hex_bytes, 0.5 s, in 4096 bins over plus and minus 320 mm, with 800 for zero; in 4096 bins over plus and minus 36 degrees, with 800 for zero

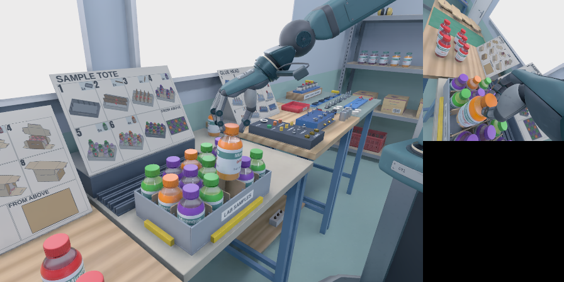R 52 193 579, -10 99 -1, -99 -10 -7, 28, tips 15 24 125, 21 68 126, 4 66 125. Base. Camera 412, 1 37 93, 100 -3 0

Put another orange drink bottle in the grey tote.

8017F58688028037F7DBD800800800800800800800800800800800800
